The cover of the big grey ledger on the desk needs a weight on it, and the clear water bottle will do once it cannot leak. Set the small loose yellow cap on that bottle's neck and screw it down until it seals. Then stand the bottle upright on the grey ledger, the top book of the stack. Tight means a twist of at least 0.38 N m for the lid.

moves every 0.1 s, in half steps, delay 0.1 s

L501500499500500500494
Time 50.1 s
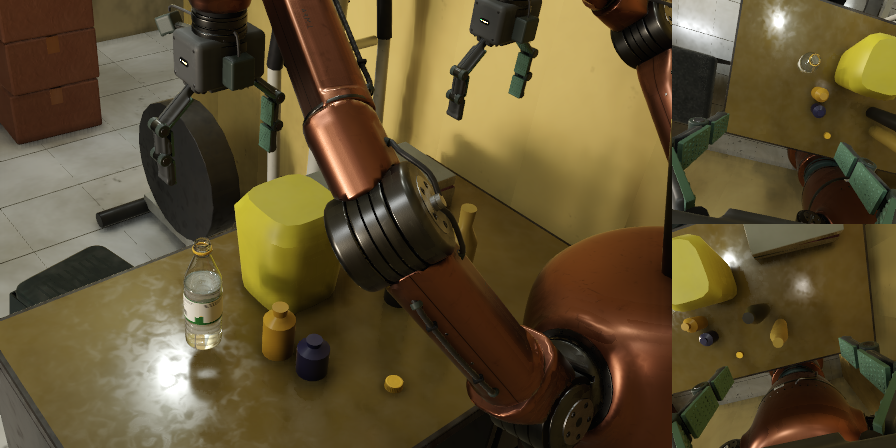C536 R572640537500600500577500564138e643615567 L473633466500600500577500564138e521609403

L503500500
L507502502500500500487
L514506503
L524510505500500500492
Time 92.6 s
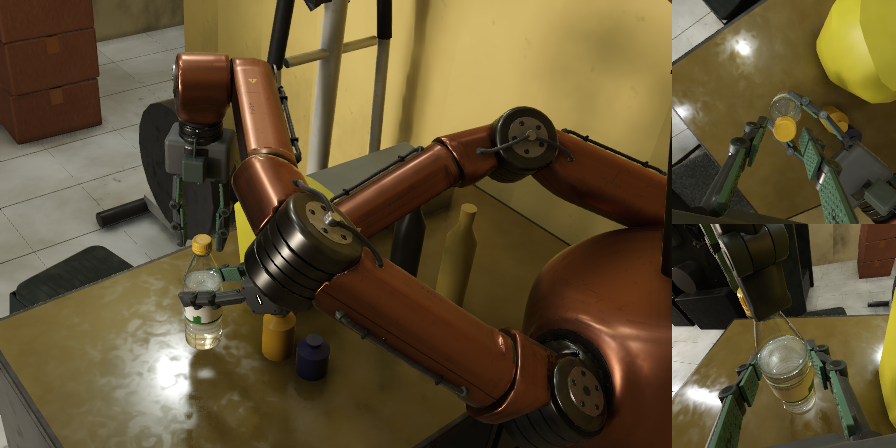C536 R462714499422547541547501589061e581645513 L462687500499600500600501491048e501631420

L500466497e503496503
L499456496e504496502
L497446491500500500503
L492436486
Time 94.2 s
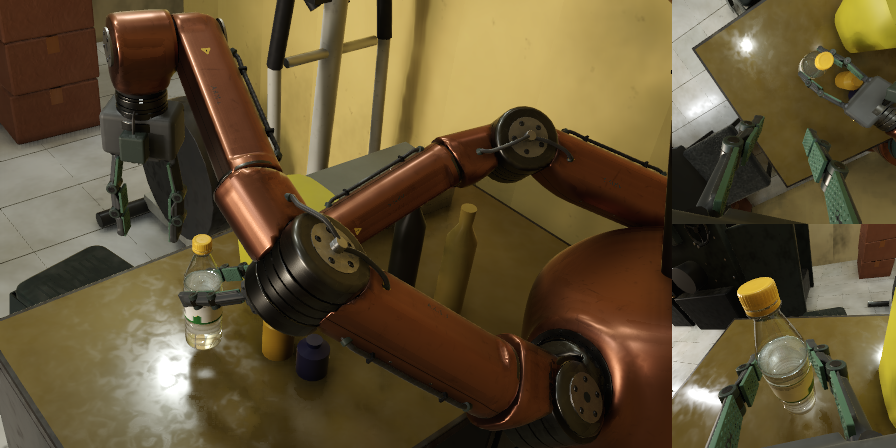C536 R462714499422547541547501589061e581645513 L446663469499600501600501491063e502629407

L466498425497500500503
L468500434e494518470
L472500444
L477500455
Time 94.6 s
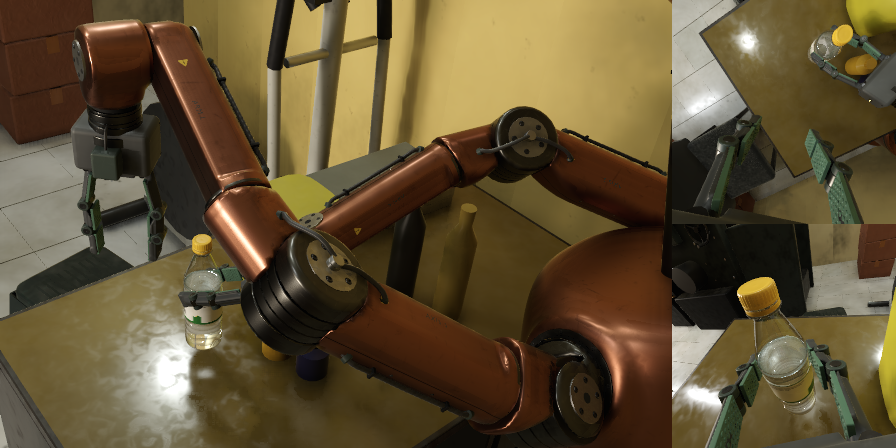C536 R462714499422547541547501589061e581644513 L441662458500600500600500491066e502631402

L483498467500500500504
L489498477
L493498484
hold
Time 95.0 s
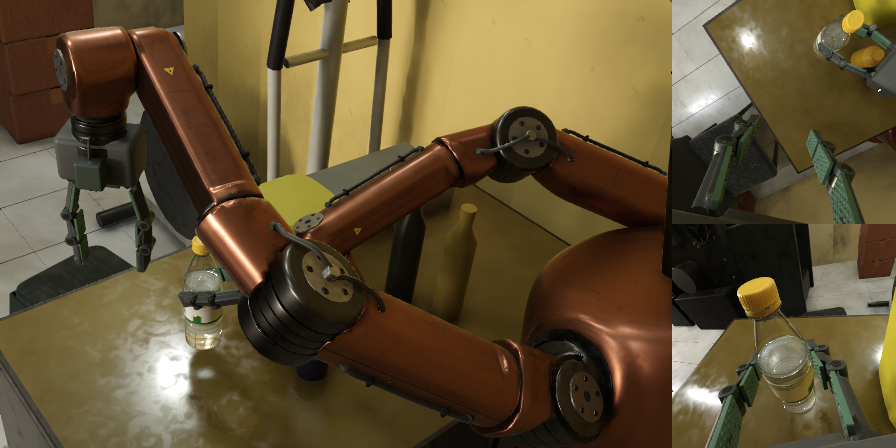C536 R462714499422547541547501589061e581644513 L438662454500600500600500491070e501632401

hold
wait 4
L501500501
L501502501
hold
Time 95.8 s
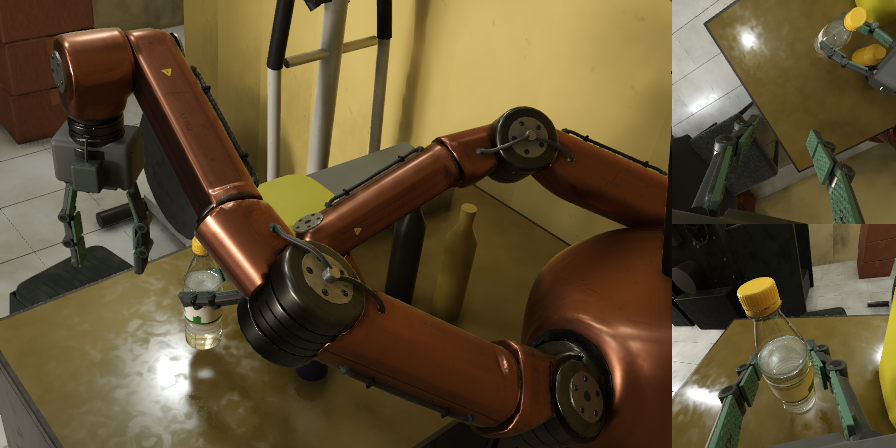C536 R462714499422547541547501589061e581644513 L438663453500600500600500491070e501632400

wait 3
R501496501
R501494501
R501488501
R501482501
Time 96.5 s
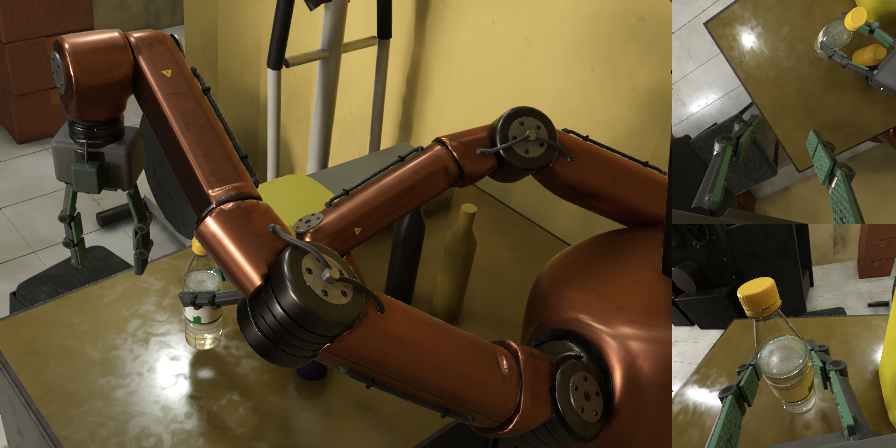C536 R462714500422547541546501589061e581644513 L438663453500600500600500491070e501632400

R503472500
R503464500
R501458499
R501450499
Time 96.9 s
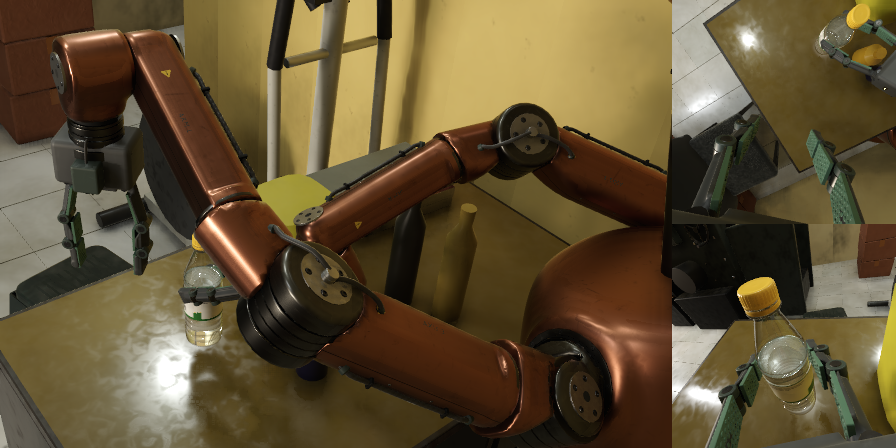C536 R463710500422547541547501588061e582642514 L438663453500600500600500491070e501632400

R500444500
R501438499
R503432500
R503426500
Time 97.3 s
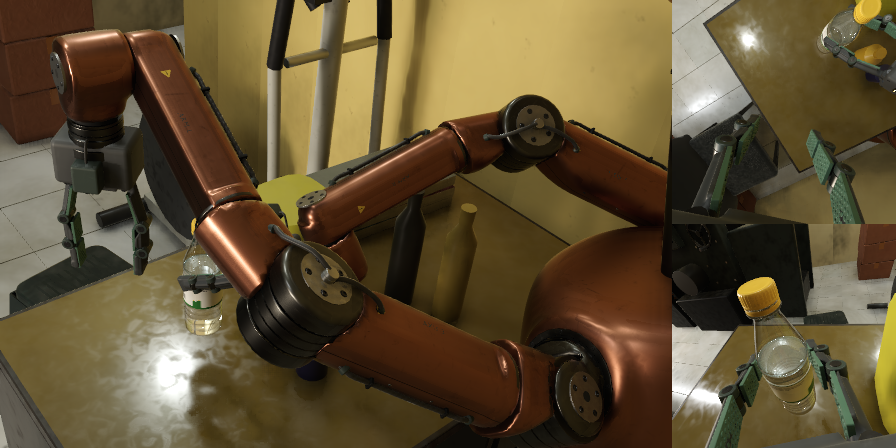C536 R462703500422547541547501588061e583638515 L438663453500600500600500491070e501632400

R503420500
R504416502
R506412503
R507408504
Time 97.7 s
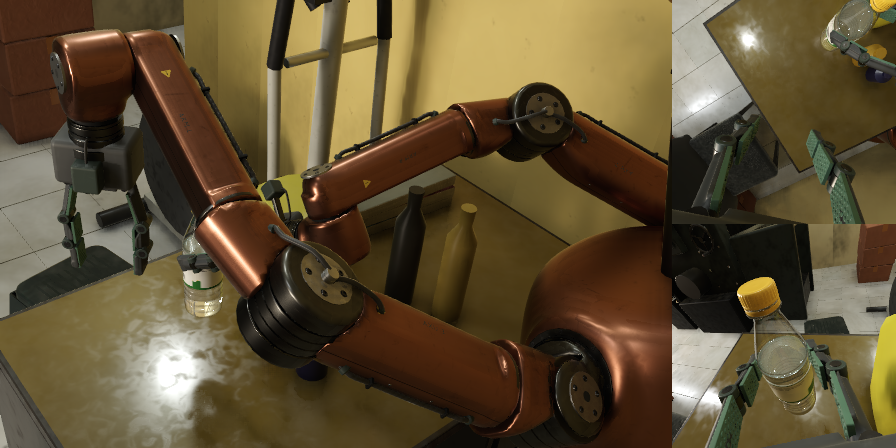C536 R463692500422547541547501588061e586633515 L438663453500600500600500491070e501632400

R507400507
R508396512500502503500
R512394516500504503500
R519392523
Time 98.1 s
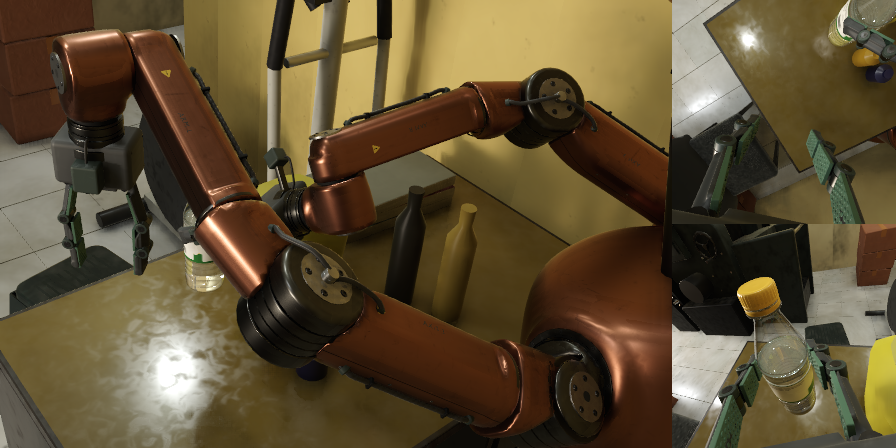C536 R463678501422547541547501588061e589628517 L438663453500600500600500491070e501632400

R524396532500506500500
R533398544500506500500
R541404555500508500500
R550412568501510501500
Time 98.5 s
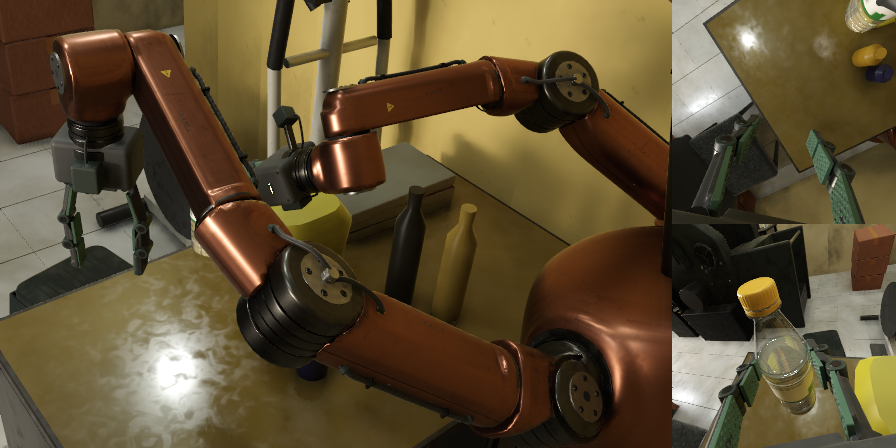C536 R467661507423547543550501587061e594621520 L438663453500600500600500491070e501632400

R557422578501510501500
R561434586500510500500
R566446594500512500500
R570458599500512500500
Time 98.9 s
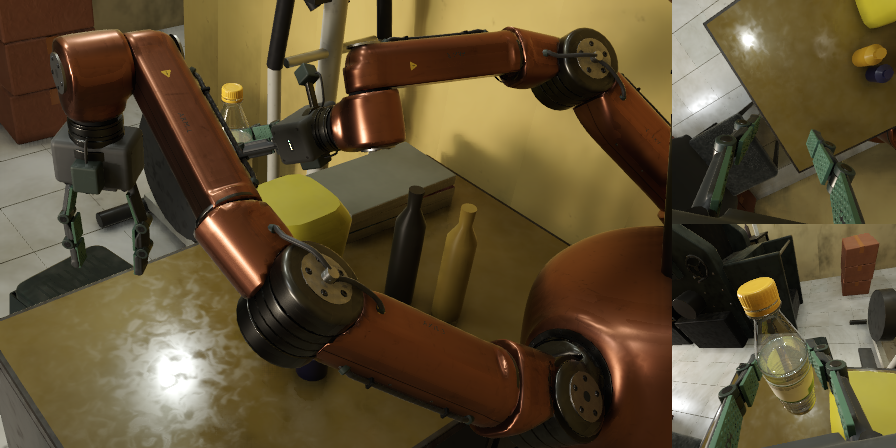C536 R474652517425547547553501585061e602615528 L438663453500600500600500491070e501632400

R574466603500514500500
R574472603500514500500
R574480603500514500500
R572488603500514500500
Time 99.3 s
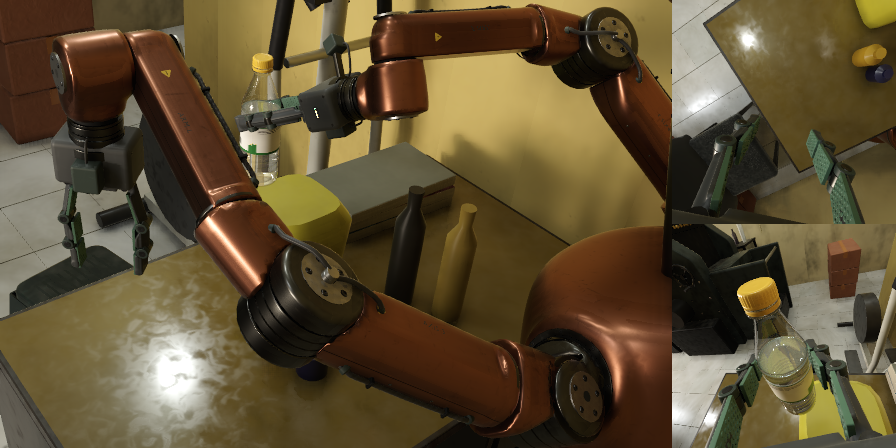C536 R485647532428546552559501581061e612610538 L438663453500600500600500491070e501632400

R570492601500516500500
R570494599500516500500
R570498599500516500500e557488543
R572502597500516500500
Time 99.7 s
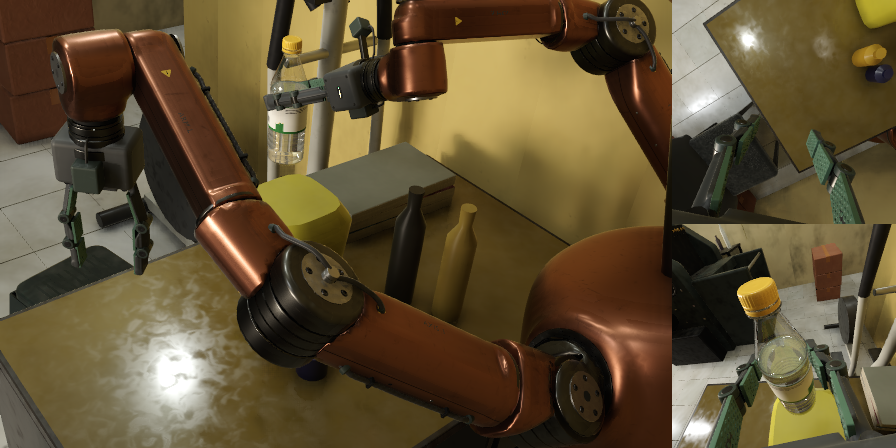C536 R495646548432546557565501576061e621609546 L438663453500600500600500491070e501632400

R569506594500516500500
R568508590500516500500
R562510587499516499500
R559512584500514500500 L501498499
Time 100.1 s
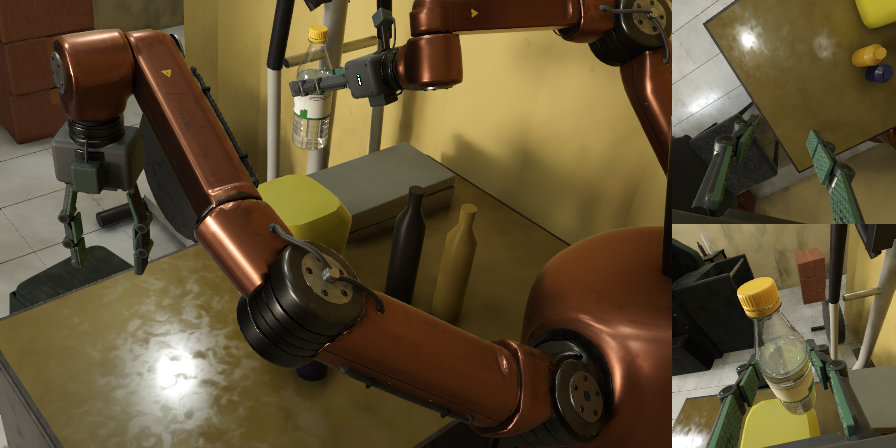C536 R505647562437546562571501571061e629608553 L438663453500600500600500491070e501632400

R558514583500514500500
R557516578500514500500
R554518575500514500500
R550520571500514500500
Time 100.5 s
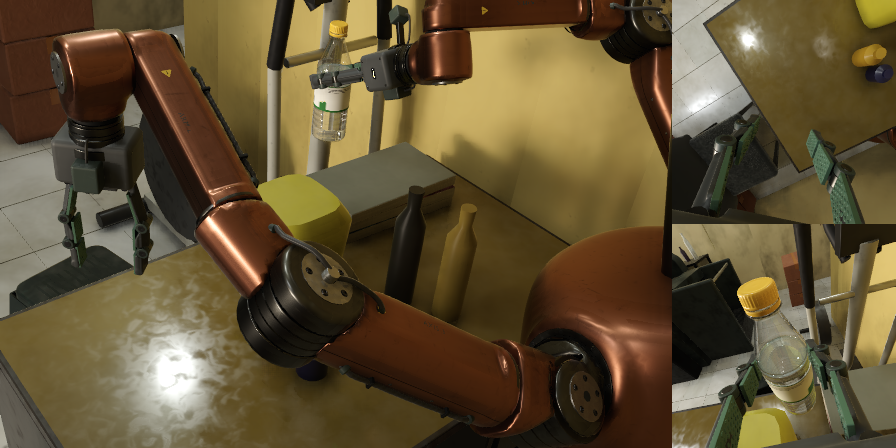C536 R513650575441547566575501566061e635609558 L438663453500600500600500491070e501632400

R547522568501514499500e529506519
R545522565501512499500e528506518
R541524558500512500500e524506516
R537524551500510500500e522508518
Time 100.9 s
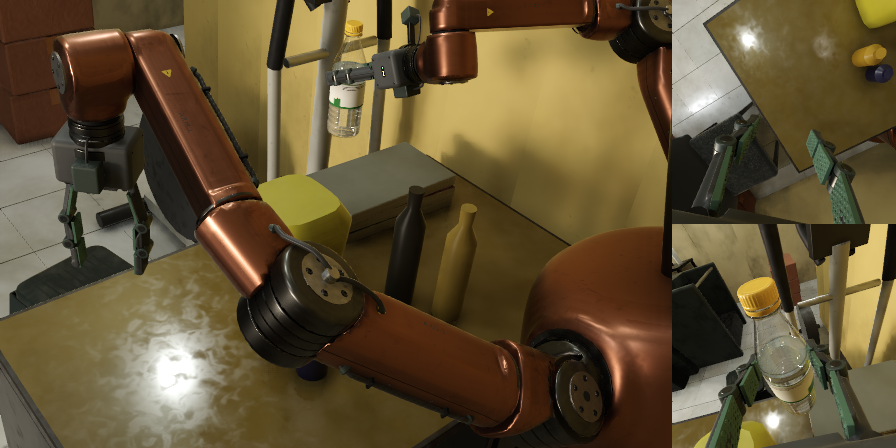C536 R520653585446547570580501560061e640610561 L438663453500600500600500491070e501633400

R531526542500510500500e514508515
R526526536500508500500e512508513
R522526529500508500500
R519524523500506500500
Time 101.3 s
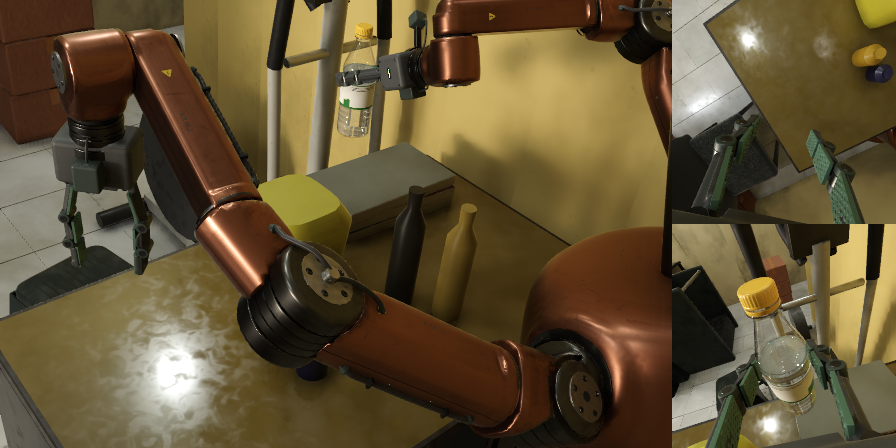C536 R525658592450547573582501557061e642612564 L438663453500600500600500491070e501633400

R515520519500506500500
R511516515
R508510509500504500500
R505506506
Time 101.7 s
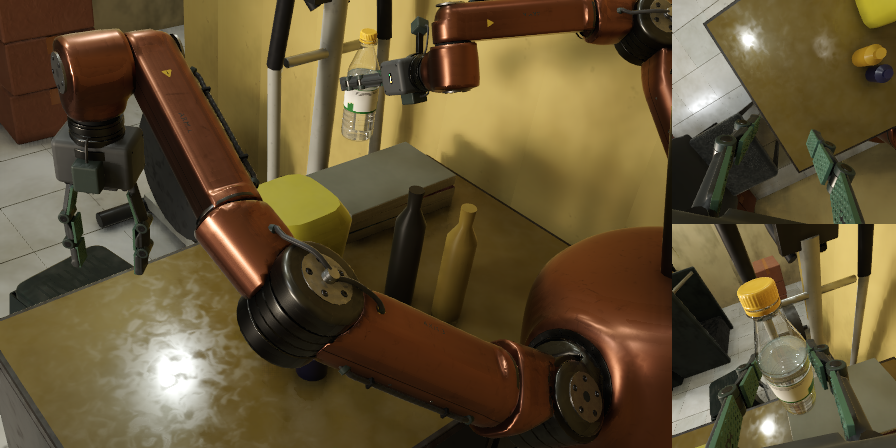C536 R526661595452547574584501554061e642613565 L438663453500600500600500491070e501633400

hold
R503500500
hold
hold
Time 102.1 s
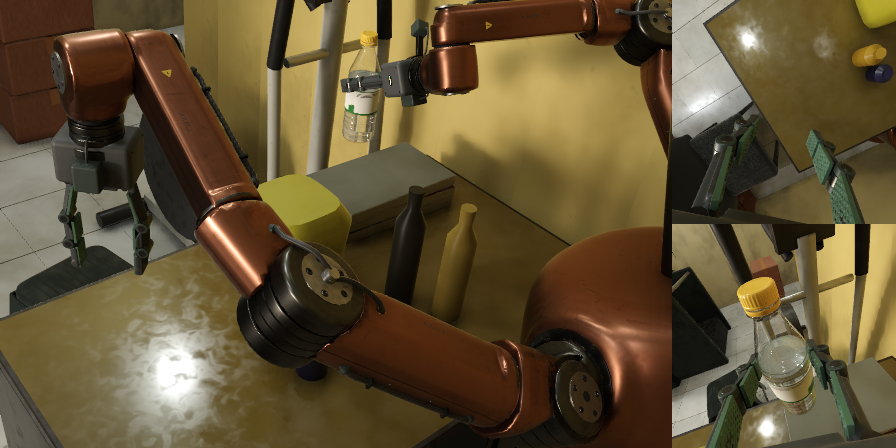C536 R527662596452547574585501553061e642613565 L438663453500600500600500491070e501633400

R503498500
R504500504
R508506509
R511512515
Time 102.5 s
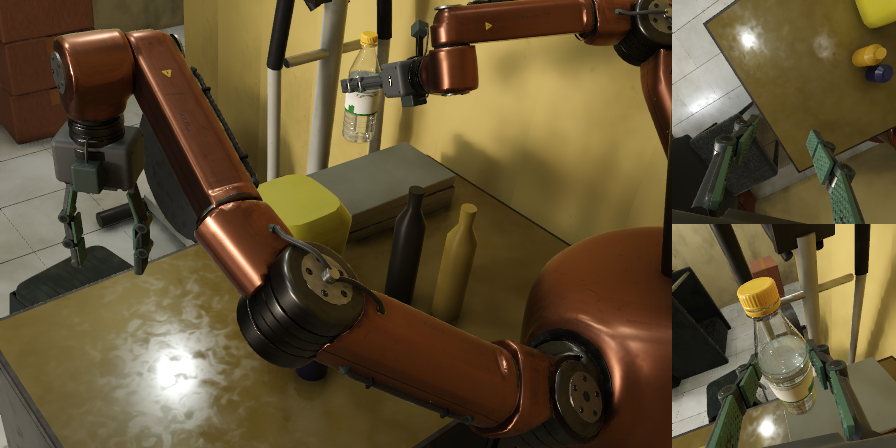C536 R527663596452547574584501553061e642613565 L438663453500600500600500491070e501633400

R516520520
R519526526
R520534528
R519540529
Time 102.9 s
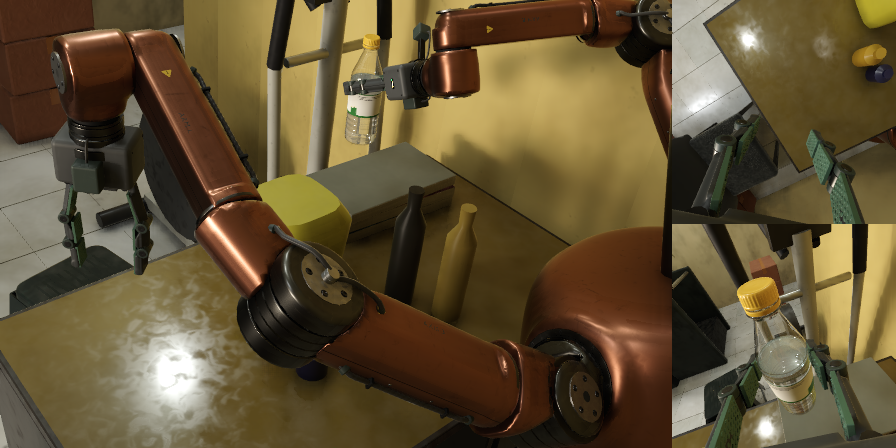C536 R529666599452547574585501553061e644615567 L438663453500600500600500491070e501633400

R519548526
R518552525
R518558522
R516560518501500499500
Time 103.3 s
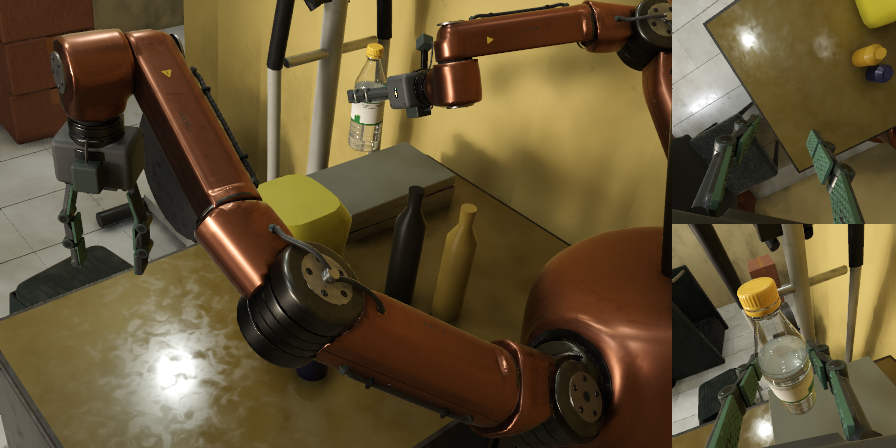C536 R531673603452547574584501553061e645618571 L438663453500600500600500491070e501633400

R512558513
R510556507e493516510
R507552504e490514507
R506548503e490514507
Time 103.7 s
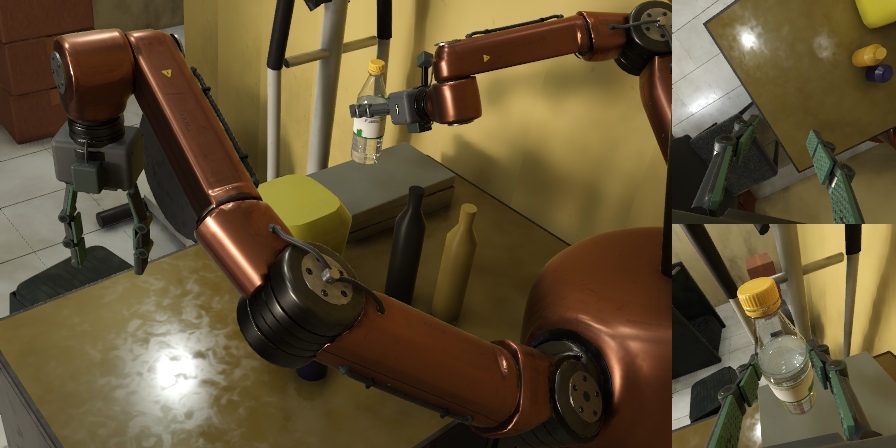C536 R533682606452547575584500554061e645621572 L438663453500600500600500491070e501633400

R504542502e490514507
R503536503e490514507
R503526500e493510504
R503518500e496504501
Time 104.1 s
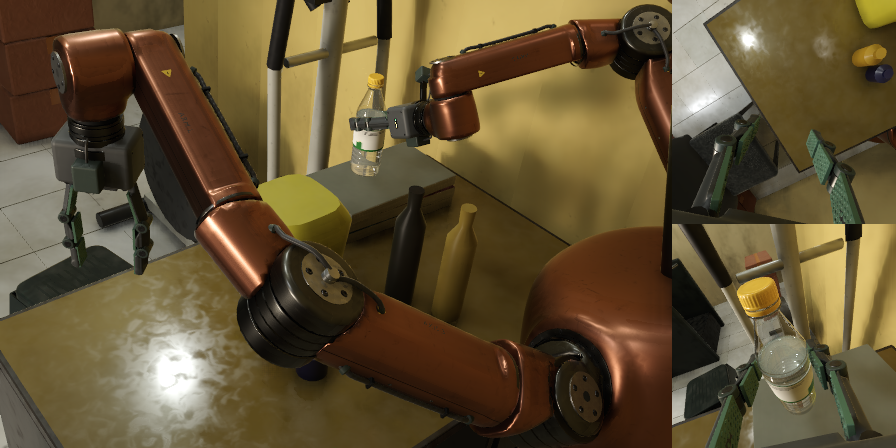C536 R534689606453547575584500554061e643623573 L438663453500600500600500491070e501633400

Re496504501
hold
hold
hold
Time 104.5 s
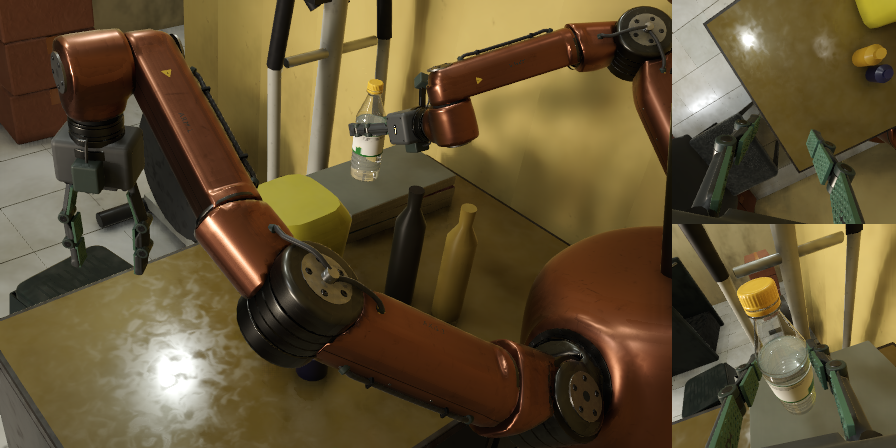C536 R534691606453547575584500554061e643624574 L438663453500600500600500491070e501632400

hold
hold
R501500499
R501502499
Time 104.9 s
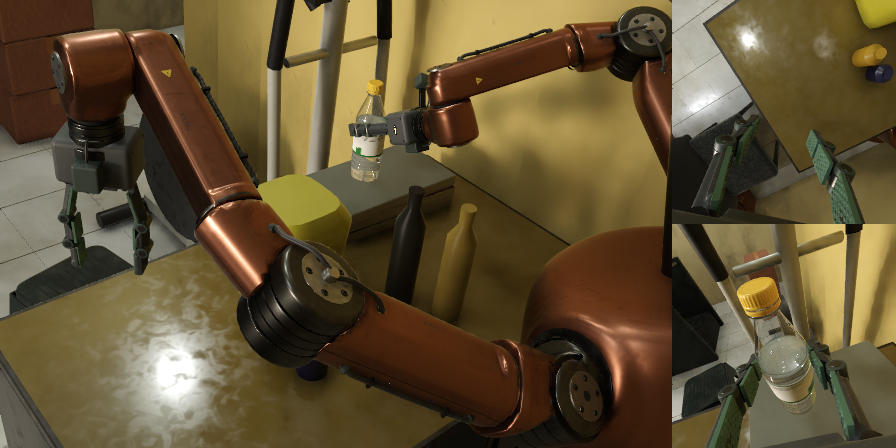C536 R534691606453547575585500553061e642624574 L438663453500600500600500491070e501632400

R501506499
R501506499
R501506499
R501506499
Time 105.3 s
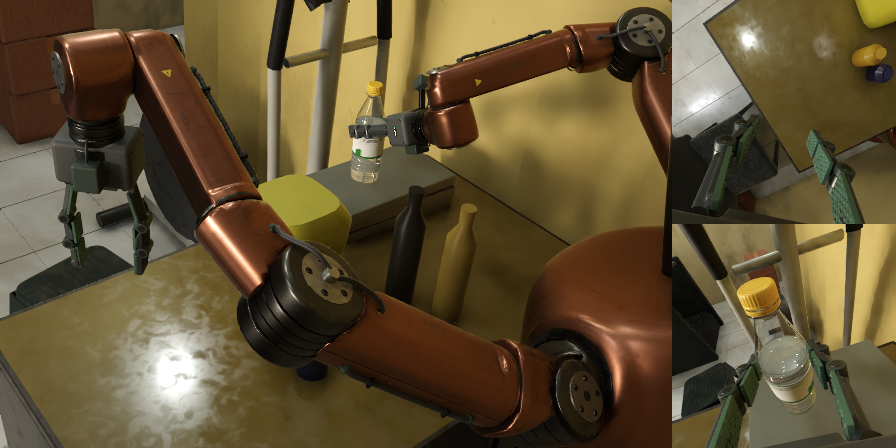C536 R534693606453547575584500554061e642624574 L438663453500600500600500491070e501632400

R501506499
R501506499
R501504499
R501504499
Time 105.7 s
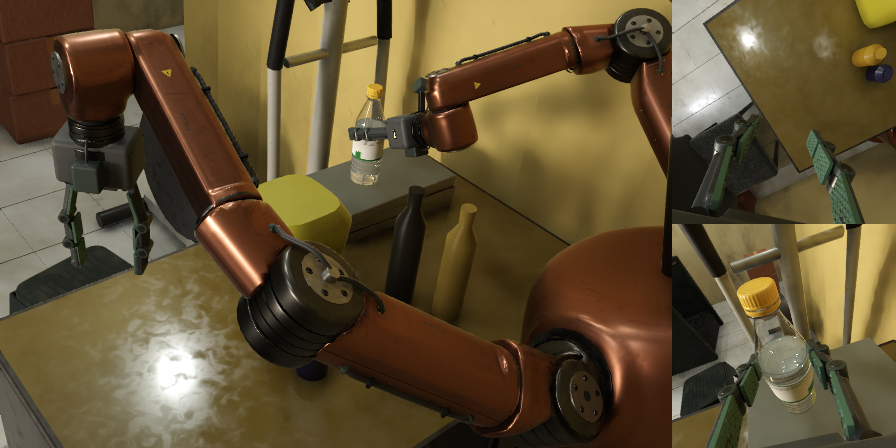C536 R534694606453547575584500553061e642625574 L438663453500600500600500491070e501632400

hold
R500502497
R500502497
R501504499
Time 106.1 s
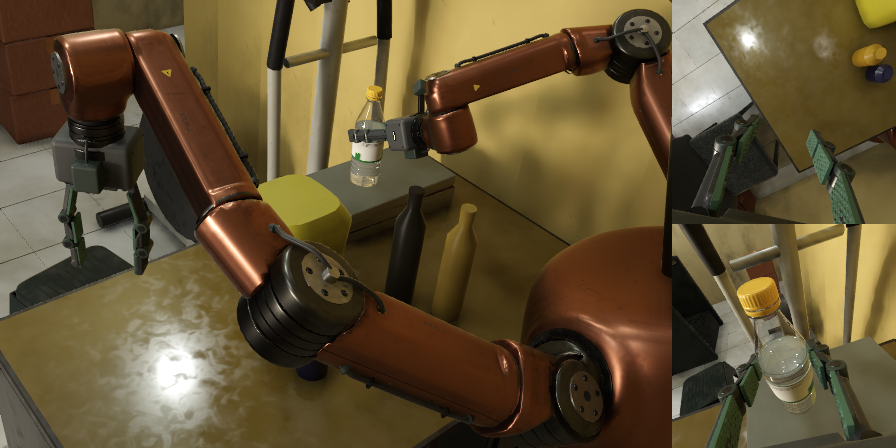C536 R534695606453547575585500553061e641625574 L438663453500600500600500491070e501632400

R501506499
R501508499
R501498499500500500500
hold
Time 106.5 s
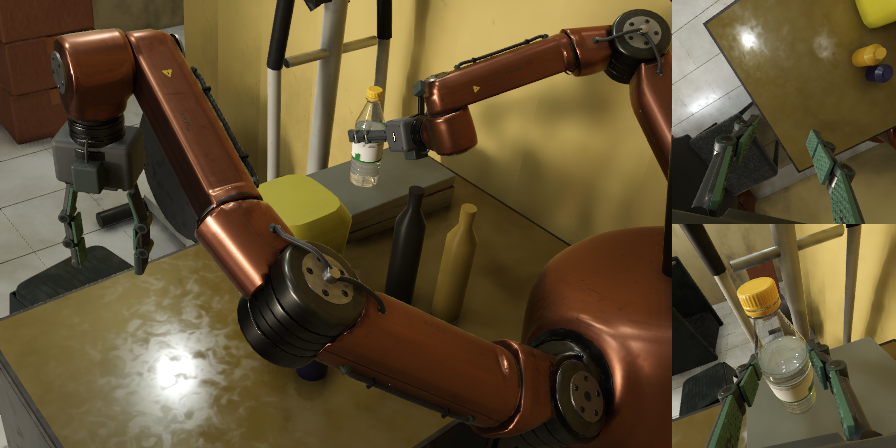C536 R534695606453546575585500553061e641625574 L438663453500600500600500491070e501632400

hold
hold
hold
hold
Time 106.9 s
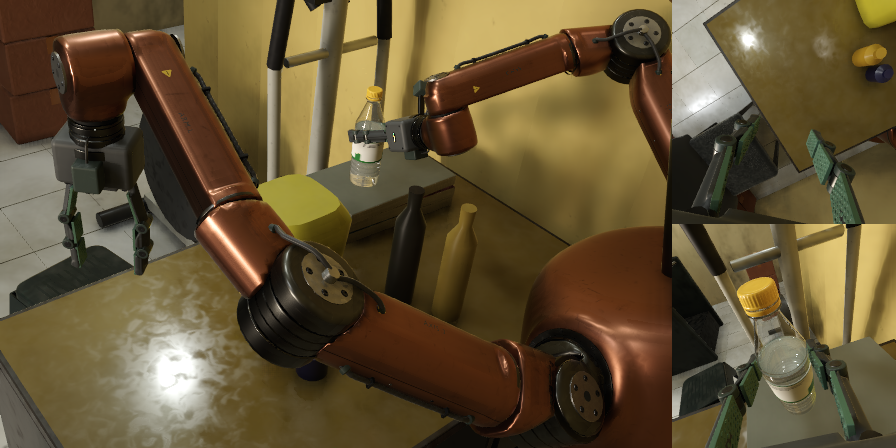C536 R534695606453546575585500553061e641625574 L438663453500600500600500491070e501632400

R500498500500500500509
hold
R501500501499500501515
R501500501499500501507
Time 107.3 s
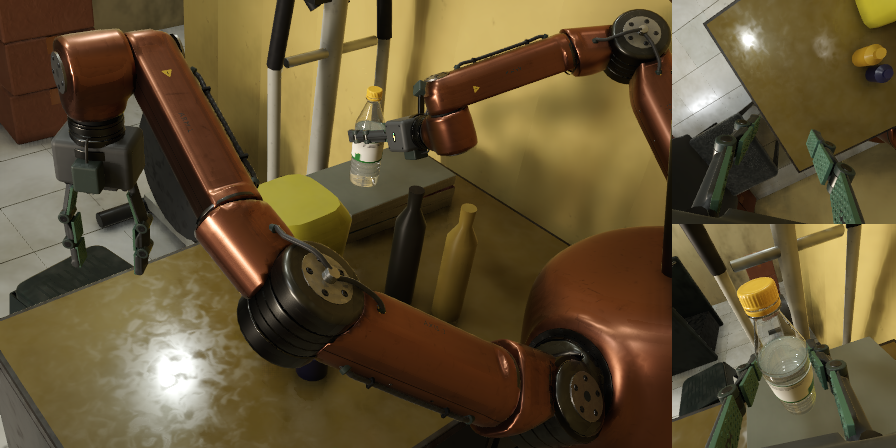C536 R534695606453546575585500553062e641625574 L438663453500600500600500491070e501632400

hold
hold
hold
hold
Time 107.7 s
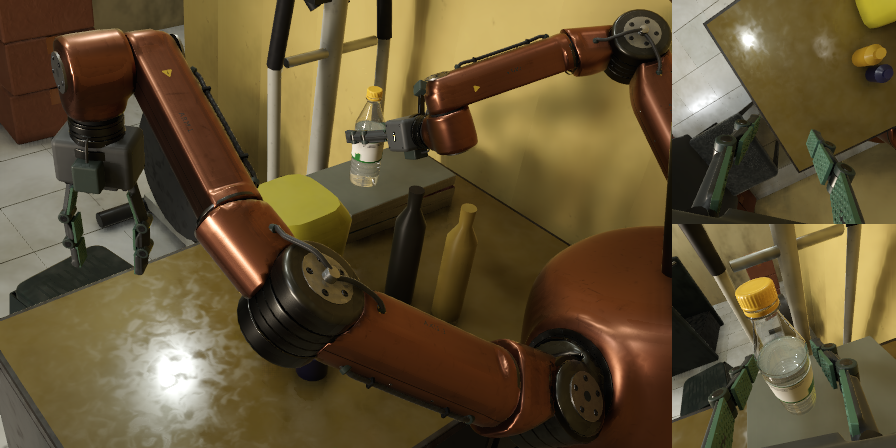C536 R534695606452546575585501553075e641625574 L438663453500600500600500491070e501632400

hold
hold
R501500499500500500528
hold
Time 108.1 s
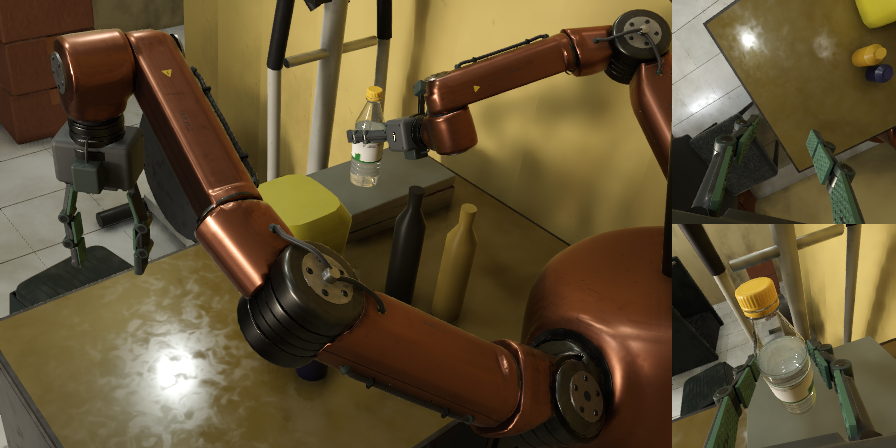C536 R534695606452546575585501553068e641625574 L438663453500600500600500491070e501632400

hold
hold
hold
hold
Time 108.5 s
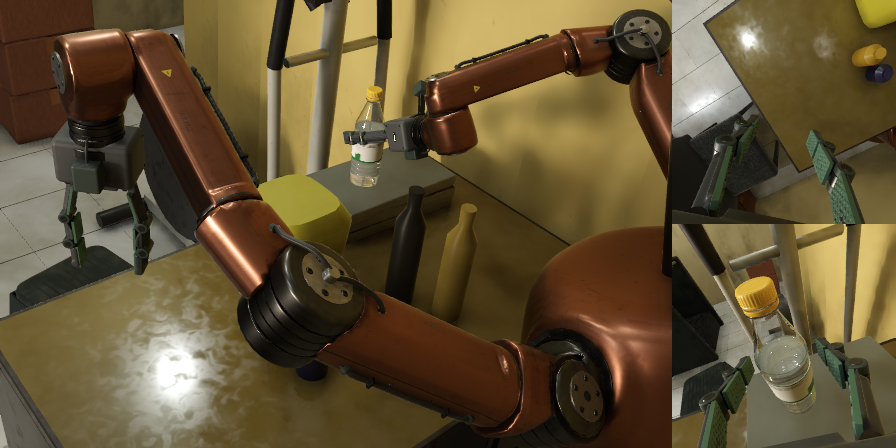C536 R534695606452547575585501553096e641625574 L438663453500600500600500491070e501632400

hold
R501496499
R503494494
R509488489
R512482483500500500504
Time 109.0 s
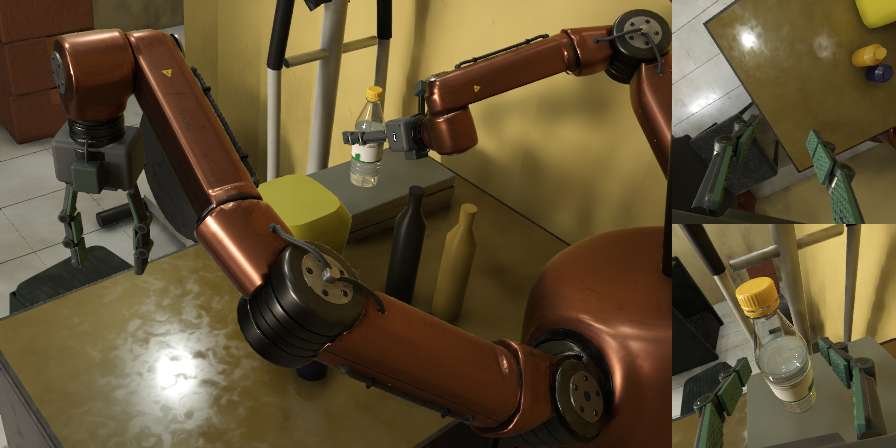C536 R534695606452547575585501553096e642625574 L438663453500600500600500491070e501632400

R516472476
R519464471500500500504
R522456463
R525452457
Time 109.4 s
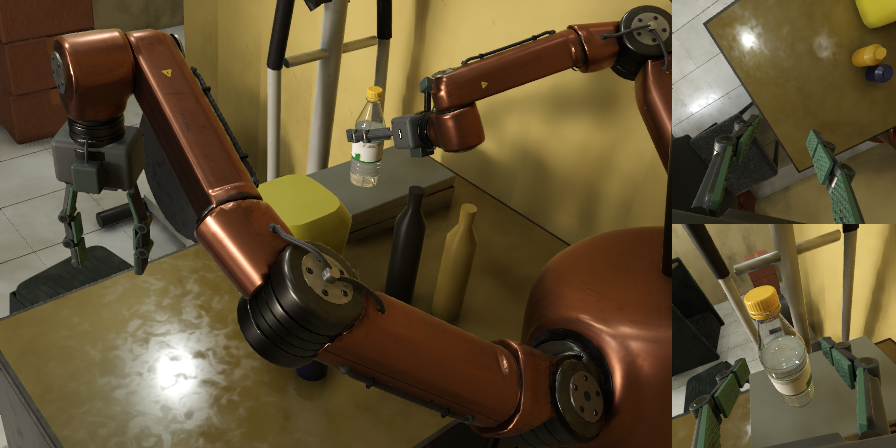C536 R537690602452547575584501554101e644622573 L438663453500600500600500491070e501632400

R526448451
R527446447500502500503
R529444446
R530442444500504500500
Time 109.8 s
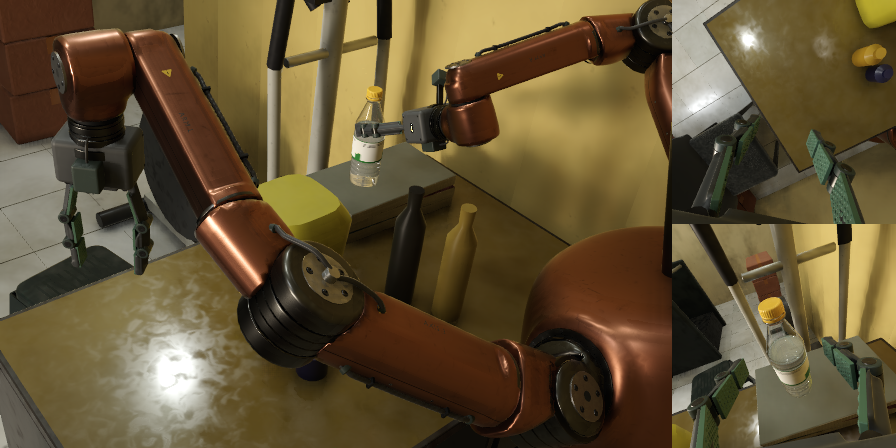C536 R541682594453546575585501553104e648617571 L438663453500600500600500491070e501632400

R529440446500504500500
R529442451501506499503e512460469
R523446454500506500500
R520450457500508500500
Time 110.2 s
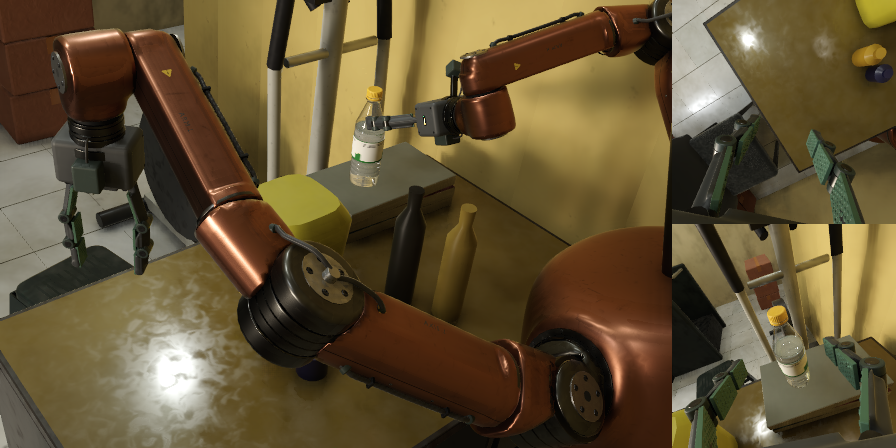C536 R545674587454546576586501551107e650612567 L438663453500600500600500491070e501632400

R517456462
R514462468500506500503
R511472476
R508478485501504499500
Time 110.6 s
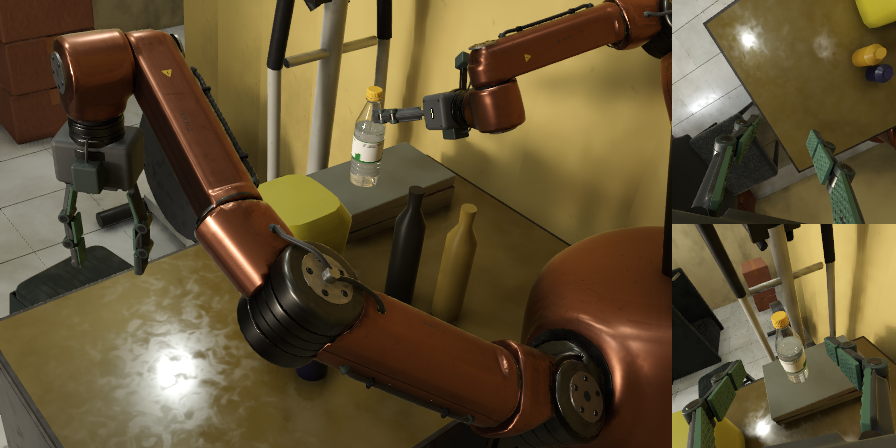C536 R547668581456546577587501549110e651608564 L438663453500600500600500491070e501632400

hold
hold
hold
R501498499
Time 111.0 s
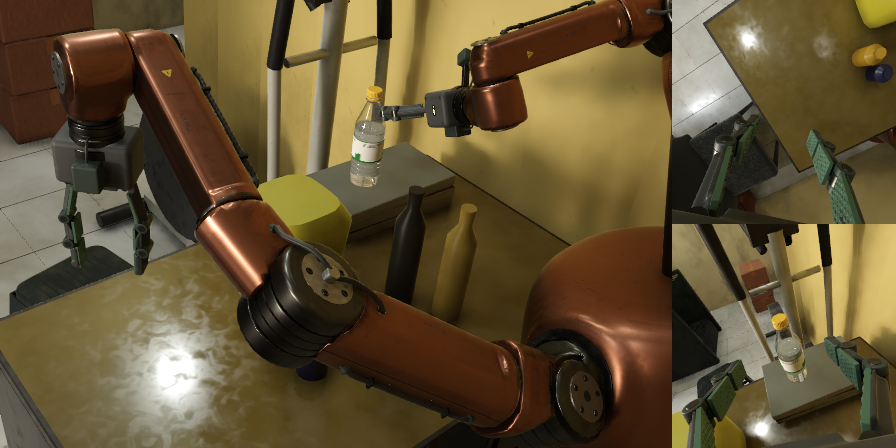C536 R547666581458546578588500548110e651608563 L438663453500600500600500491070e501632400

hold
hold
hold
hold
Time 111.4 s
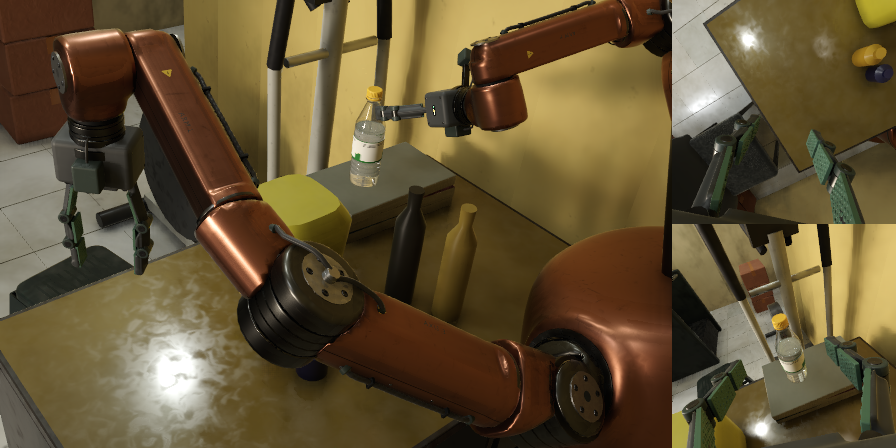C536 R547666580458546578588500548110e651607563 L438663453500600500600500491070e501632400

hold
hold
hold
hold
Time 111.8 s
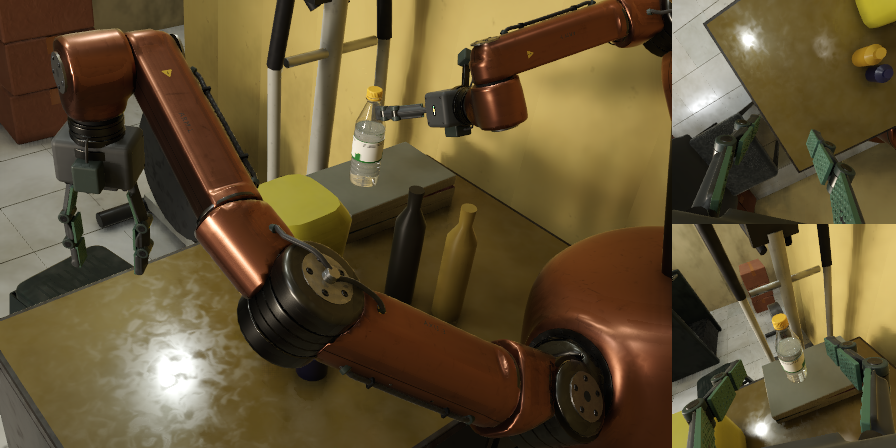C536 R547666580458546578588500548110e651607563 L438663453500600500600500491070e501632400

done
